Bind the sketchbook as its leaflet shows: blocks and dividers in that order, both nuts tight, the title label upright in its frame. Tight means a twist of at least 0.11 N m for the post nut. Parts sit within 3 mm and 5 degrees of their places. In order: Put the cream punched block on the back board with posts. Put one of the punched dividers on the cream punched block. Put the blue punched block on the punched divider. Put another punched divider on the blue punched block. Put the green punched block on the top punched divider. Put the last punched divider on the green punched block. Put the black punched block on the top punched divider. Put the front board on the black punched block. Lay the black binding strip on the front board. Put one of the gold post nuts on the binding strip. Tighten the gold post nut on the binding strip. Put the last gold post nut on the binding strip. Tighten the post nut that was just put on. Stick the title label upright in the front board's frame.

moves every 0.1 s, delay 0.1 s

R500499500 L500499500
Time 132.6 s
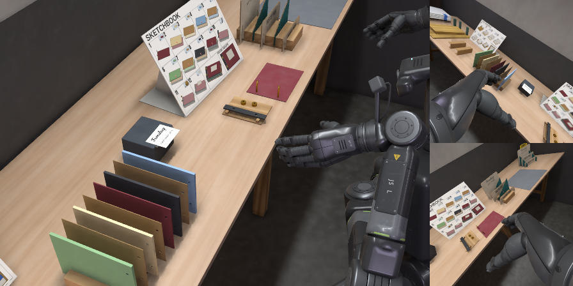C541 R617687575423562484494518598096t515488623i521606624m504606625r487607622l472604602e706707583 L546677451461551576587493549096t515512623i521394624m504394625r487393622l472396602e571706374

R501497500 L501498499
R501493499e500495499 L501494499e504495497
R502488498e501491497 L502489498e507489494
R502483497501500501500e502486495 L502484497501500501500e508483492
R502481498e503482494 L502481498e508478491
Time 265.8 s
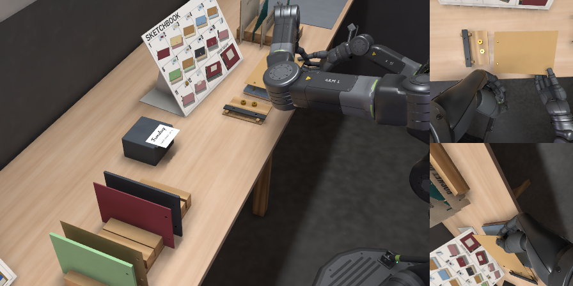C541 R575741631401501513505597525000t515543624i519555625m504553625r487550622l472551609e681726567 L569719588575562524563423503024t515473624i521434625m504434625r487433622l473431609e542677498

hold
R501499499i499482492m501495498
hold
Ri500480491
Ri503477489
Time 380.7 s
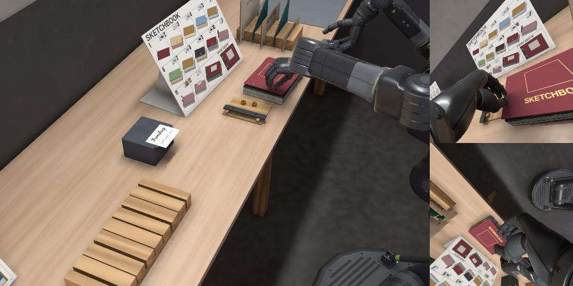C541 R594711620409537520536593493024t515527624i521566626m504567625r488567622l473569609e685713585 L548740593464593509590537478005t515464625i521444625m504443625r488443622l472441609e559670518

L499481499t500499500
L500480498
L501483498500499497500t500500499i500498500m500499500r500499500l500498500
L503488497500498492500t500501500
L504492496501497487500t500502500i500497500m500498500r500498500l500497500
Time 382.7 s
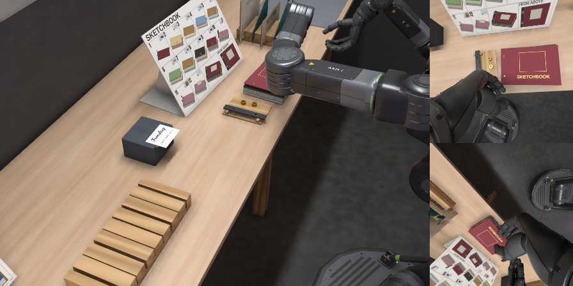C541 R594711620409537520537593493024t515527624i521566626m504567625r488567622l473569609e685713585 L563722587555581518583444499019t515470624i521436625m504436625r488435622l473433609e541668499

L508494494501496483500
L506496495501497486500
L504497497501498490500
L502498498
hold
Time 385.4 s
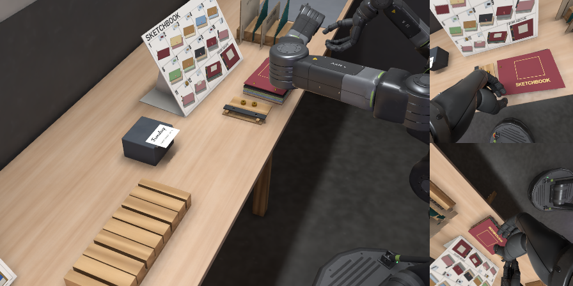C541 R594711620409537520537593493024t515527624i521566626m504567625r488567622l473569609e685713585 L560726591532594514594471481008t515463623i521440625m504441625r488442622l473440609e543666503

L495505505501507517500e508494511
L495506504501507517500t499504502i500498501m500499501
L495506504501507517500t501492497i500505498m500503498
L495506504501506517500t500500501i500501500m500501500
L495506505501506518500t500502501
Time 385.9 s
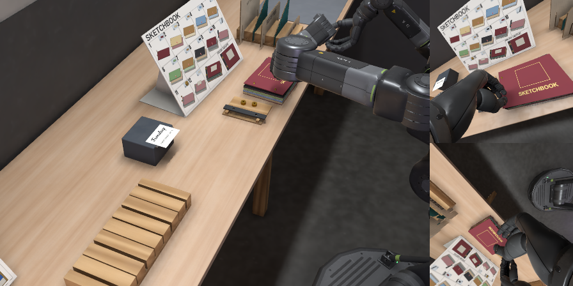C541 R594711620409537520537593493024t515527624i521566626m504567625r488567622l473569609e685713585 L556730594504599513595501469000t516458623i521445625m504444625r488443622l473441609e547664508

L495506505501507518500
L495507504501507517500
L494507503501506516500
L495506503501506515500
L496505503501505512500
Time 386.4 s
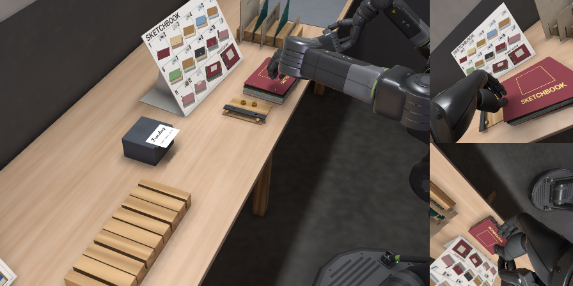C541 R594711620409537520537593493024t515527624i521566626m504567625r488567622l473569609e685713585 L552734597475596516586529459004t515463624i521444626m504444626r488443622l473441609e551666512

L498507501501503508500
L499509499
L499510498e504504503
L500510499
L500509499
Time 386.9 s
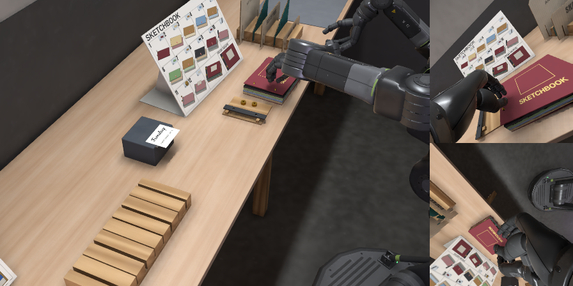C541 R594711620409537520536593493024t515527624i521566626m504567625r488567622l473569609e685713585 L550739598467593518581538456004t515463624i521444626m504444626r488443622l473441609e554669514

L501510498
L500506499
L500503499
hold
L500502498
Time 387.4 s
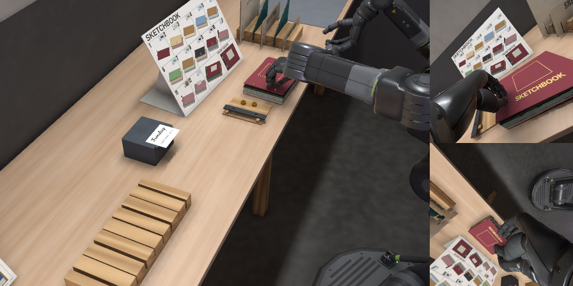C541 R594711620409537520536593493024t515527624i521566626m504567625r488567622l473569609e685713585 L551742598467593518582538456003t515462624i521444626m504444626r488443622l473441609e555671515

L500502499
Lt500502501
L499502500t500503501
L499501501
Lt500500499
L501498500t500499500
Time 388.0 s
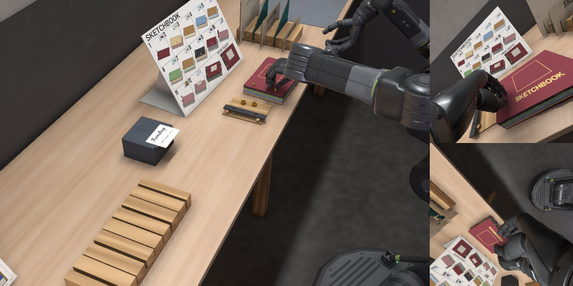C541 R594711620409537520537593492024t515527624i521566626m504567625r488567622l473569609e685713585 L551743598467593517582537456005t515463625i521444626m504444626r488443622l473441609e556672515

L500498499
hold
L498499498
hold
hold
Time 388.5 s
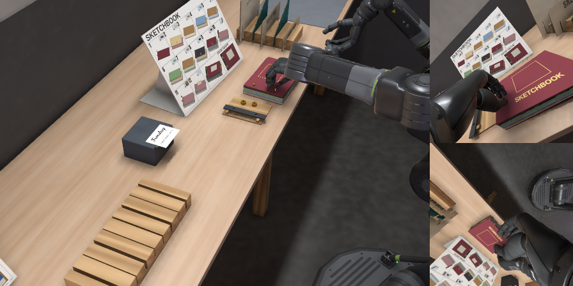C541 R594711620409537520536593493024t515527624i521566626m504567625r488567622l473569609e685713585 L551743599467593518582538456004t515462625i521444626m504444626r488443622l473441609e556672515

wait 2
L499499498
L500499498
L502499498
L503498497
L503498497
L501499497
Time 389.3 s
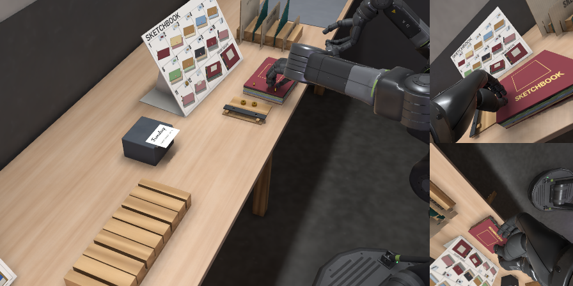C541 R594711620409537520536593493024t515527624i521566626m504567625r488567622l473569609e685713585 L551743598467593518582538456004t515462625i521444626m504444626r488443622l473441609e556672515

L499499497
L497499497
L497499498
L499501500
L501500501
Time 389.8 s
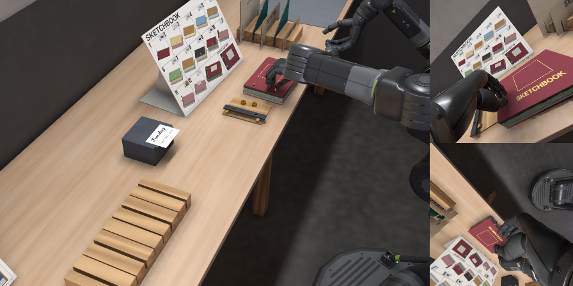C541 R594711620409537520537593493024t515527624i521566626m504567625r488567622l473569609e685713585 L550743598467593518582538456004t515462625i521444626m504444626r488443622l473441609e555672514

L502490501
L500479499
L499472498e494481499
L500472497500499499500t500502500i500499500m500498500r500499500l500499500
L502480496500498495500
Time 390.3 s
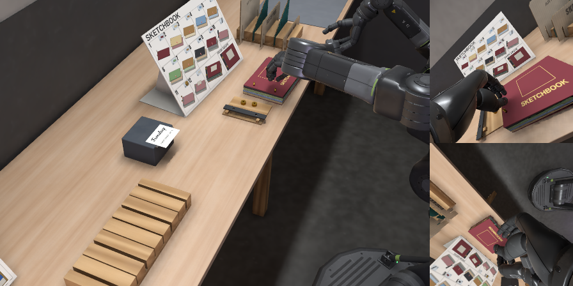C541 R594711620409537520536593493024t515527624i521566626m504567625r488567622l473569609e685713585 L551735598467593518582538456003t515462625i521444626m504444626r488443622l473441609e554668514

L503489495500496490500
L503493494499495486500t500502500i500498500m500499500r500499500l500498500
L505493494499494484500m500499500r500499500
L505492493499493483500t500502500i500498500m500498500r500498500l499498500
L506492493499493482500
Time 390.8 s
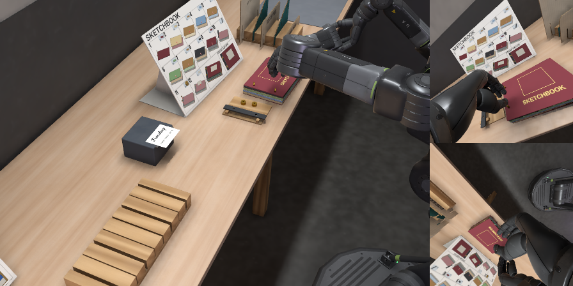C541 R594711620409537520536593493024t515527624i521566626m504567625r488567622l473569609e685713585 L553730596486598515591519463009t515465625i521441626m504442626r488441622l473439609e550664511

L505492493499493482500t500502500i500498500m500498500r500498500l500498500
L506493493500493483500e493497493
L505494492500493483500t501503500i500497500m500498500r500498500l500497500
L506493493499494483500t501502500i500498500l500499500
L505493492499494482500t500503500i500497500m500497500r500497500l500498500
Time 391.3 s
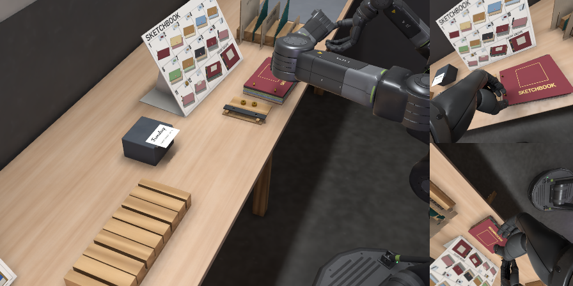C541 R594711620409537520537593493024t515527624i521566626m504567625r488567622l473569609e685713585 L557727593515598514596488475015t515468625i521438626m504439626r488438622l473436609e546664507

L505493492499493482500t500501500i500499500m500498500r500498500
L505494492499493483500t500502500i500498500m500498500r500498500l500498500
L506494493499493483500
L506494493499493482500
L506494492499493482500
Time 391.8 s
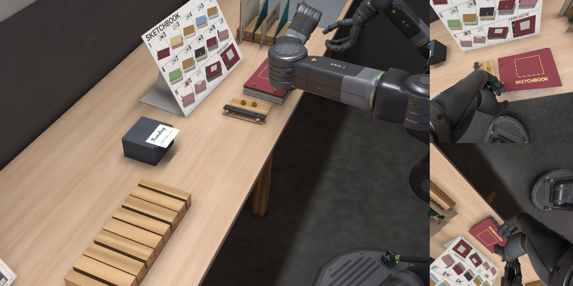C541 R594711620409537520537593493024t515527624i521566626m504567625r488567622l473569609e685713585 L561724589543589515590458487020t515471625i521436626m504436626r488435622l473433609e542666502

L506495492499494483500
L506495492499494483500
L506494492500493483500
L506495492500493483500
L505496494499495486500
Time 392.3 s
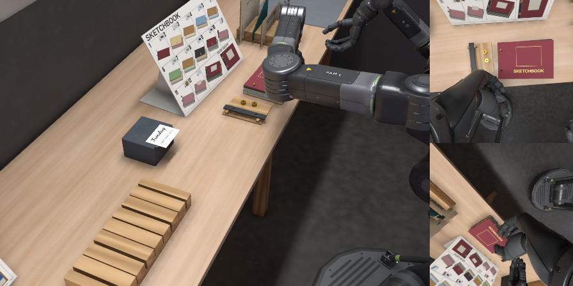C541 R594711620409537520537593493024t515527624i521566626m504567625r488567622l473569609e685713585 L565721586567572521573432498020t515471625i521436626m504436626r488435622l473433609e539670497

L504497495499496489500
L503497497
L502498498500499497500
hold
hold
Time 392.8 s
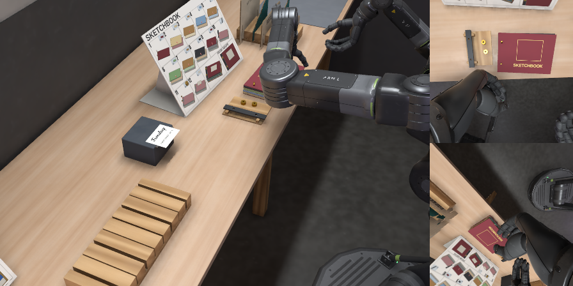C541 R594711620409537520537593493024t515527624i521566626m504567625r488567622l473569609e685713585 L567719585575562524564423503020t515471625i521436626m504436626r488435622l473433609e538673494

hold
L515499495502503499500e498500495
L531499491505506497500t500499500i500501500e497504493
L543499488507509495500
L549499487508510494500m500501500r500501500l500501500
L552499487508511494500
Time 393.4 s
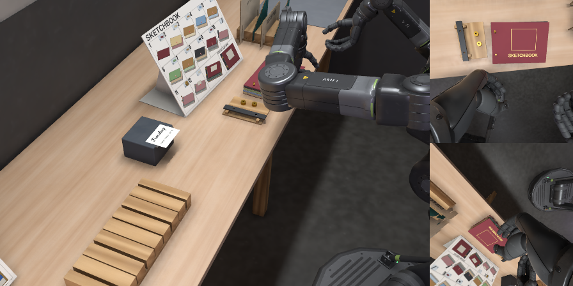C541 R594711620409537520537593493024t515527624i521566626m504567625r488567622l473569609e685713585 L578719582579558522560420493019t515470625i521436626m504436626r488435622l473433609e538675492

L552499487508511494500
L552499487508511494500
L552499486508511494500e505513501
L552498486508511494500e507512504
L551499487508511494500e509514505
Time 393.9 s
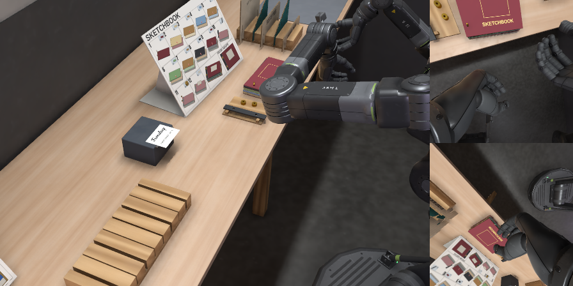C541 R594711620409537520537593493024t515527624i521566626m504567625r488567622l473569609e685713585 L606719575588546513548417471019t515470625i521436626m504437626r488436622l473434609e539683491

L545499489507510494500e510513506
L534499491505507496500
L518499494503504498500
L507499497
hold
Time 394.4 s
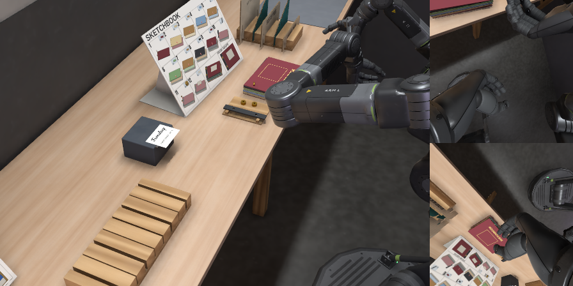C541 R594711620409537520536593493024t515527624i521566626m504567625r488567622l473569609e685712584 L626718570592538504536418456019t515470625i521436626m504437626r488436622l473434609e543688493

hold
hold
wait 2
R499498497
R497498495499499501500
R495498493498497503500e502499502
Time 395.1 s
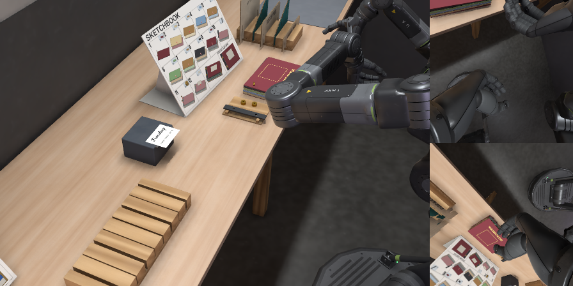C541 R594711620409537520536593492024t515527624i521566626m504567625r488567622l473569609e685712584 L626718570592538504536418456019t515470625i521436626m504437626r488436622l473434609e543688493

R494498491497496504500e504498503
R493496489496495504500e504497503
R491495486495494505500e503497503
R489495484495493507500e504498503
R488495481493492508500e505498503
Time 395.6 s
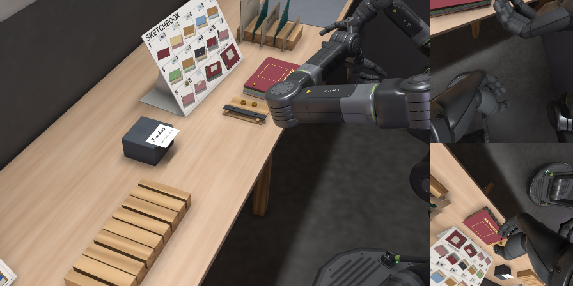C541 R590710615406532511531595489024t515527624i521566626m504567625r488567622l473569609e686711586 L626718570592538504536418456019t515470625i521436626m504437626r488436622l473434609e543688493

R488492478492492509500e506496504
R489491476490492509500e507496504
R489490474489492510500e507496504
R490487474487492511500e507496504
R491485474485492512500e508495504
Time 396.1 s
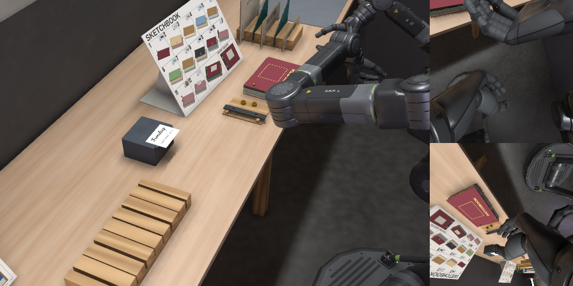C541 R583705602401515492516596475024t515527624i521566626m504567625r488567622l473569609e689710587 L626718570592538504536418456019t515470625i521436626m504437626r488436622l473434609e543688493

R492483475484493512500e509494505
R493481475482494512500e509494505
R495479477480495511500e509494505
R496477481478497511500e510493505
R498475486477499511500e511493505
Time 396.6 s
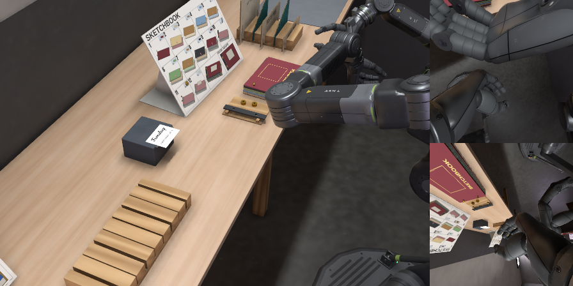C541 R579695589402490482501584446024t515527624i521566626m504567625r488567622l473569609e694707590 L626718570592538504536418456019t515470625i521436626m504437626r488436622l473434609e543688493

R499475491475501511500e511493504
R499476498473503509500e511493504
R499477504471505508500e511492504
R500480511471507506500e511493504
R500483519471509505500e511493504
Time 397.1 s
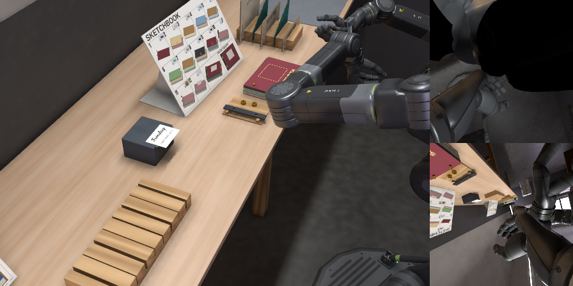C541 R578682589405468498485549414024t515527624i521566626m504567625r488567622l473569609e700703592 L626718570592538504536418456019t515470625i521436626m504437626r488436622l473434609e543688493

R498479524475512508500e508494503
R496476529482516512500e504495502
R496478533486519511500e502496502
R497487537487521507500e502496502
R498497537488522502500e502496502
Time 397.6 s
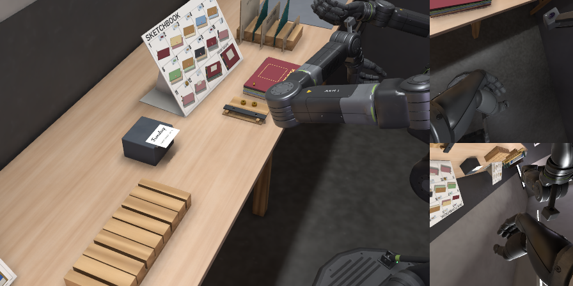C541 R577673604414460532460513409024t515527624i521567626m504567625r488567622l473569609e703699594 L626718570592538504536418456019t515470625i521436626m504437626r488436622l473434609e543688493

R499509537488522496500e502496502
R501520534488520491500e502497502
R502529529489518486500
R504536523489515482500e502496502
R506542516489512479500e502496502
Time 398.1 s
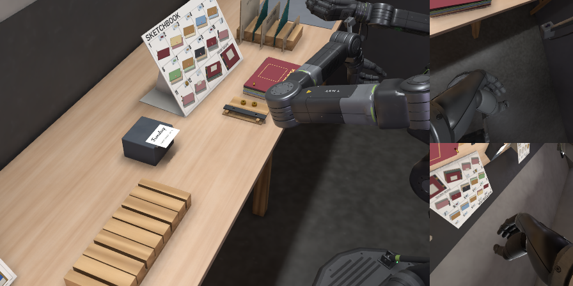C541 R578682626432482571428502431024t515527624i521567626m504567625r488567622l473569609e705697596 L626718570592538504536418456019t515470625i521436626m504437626r488436622l473434609e543688493

R508547507489508477500e501495502
R509547500489504476500e500494503
R510545494489501475500e499493504
R512543487488497474500e498493504
R514540481488494475500e498493504
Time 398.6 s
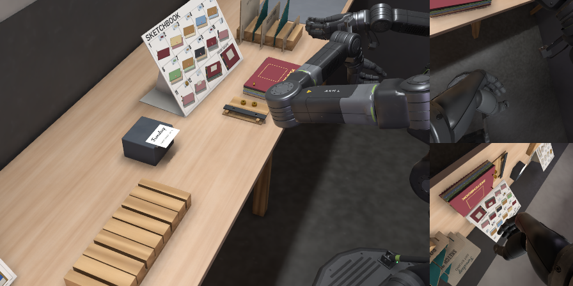C541 R583708628440524576427521436024t515527624i521567626m504567625r488567622l473569609e705694597 L626718570592538504536418456019t515470625i521436626m504437626r488436622l473434609e543688493

R515535478485494477500e497492504
R516528483478499480500e494488507
R516518489472505482500e492483509
R517511491471509483500e491482509
R516505489473509484500e492482508
